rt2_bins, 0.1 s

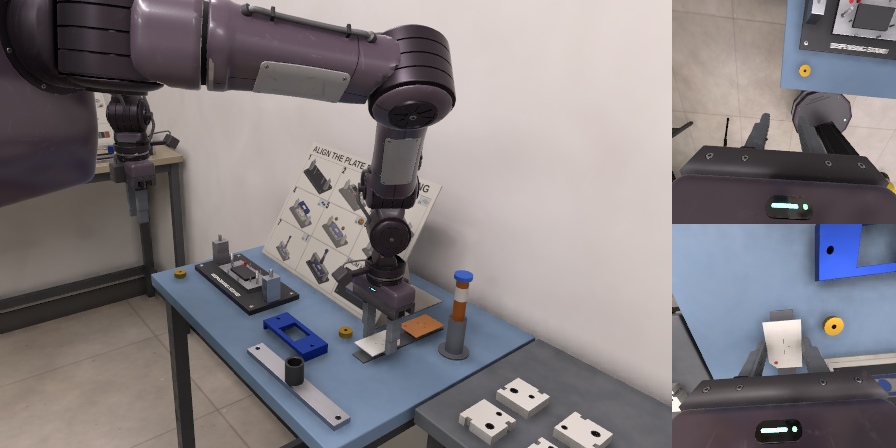R 466 -370 25, 0 0 -100, 45 89 0, 49. L 466 190 152, 0 0 -100, -41 -91 0, 40. Base. Camera -319 -656 565, 84 41 -36, 45 -89 4

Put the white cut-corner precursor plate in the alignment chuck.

0 128 128 132 128 128 128 155 128 128 128 128 128 128 162 128 128 128
